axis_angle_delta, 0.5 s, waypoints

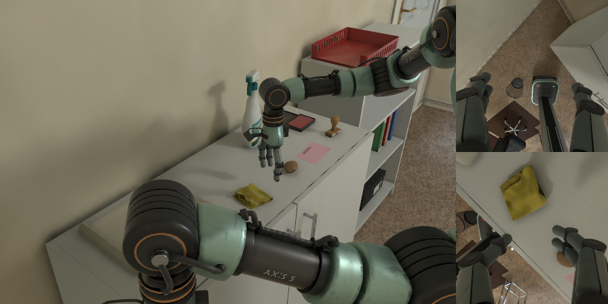R 394 -472 79, -1 6 -100, 17 -98 -6, 65, tips 0 -42 146, 12 41 146, -12 40 146. L 656 236 267, 0 0 -100, 0 -100 0, 126, tips 0 75 145, 12 -74 147, -12 -74 147. Camera 624 555 778, -8 -85 -52, -99 10 0

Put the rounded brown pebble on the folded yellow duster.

right position: -6.3 -7.7 -1.1; rotation: 0.18 -0.01 0.98 34.4; gripper: 6.5; thumb: 0.0 0.0 0.0; index: 0.0 0.0 0.0; middle: 0.0 0.0 0.0
left position: 0.0 0.0 0.0; rotation: -0.50 -0.87 -0.05 0.1
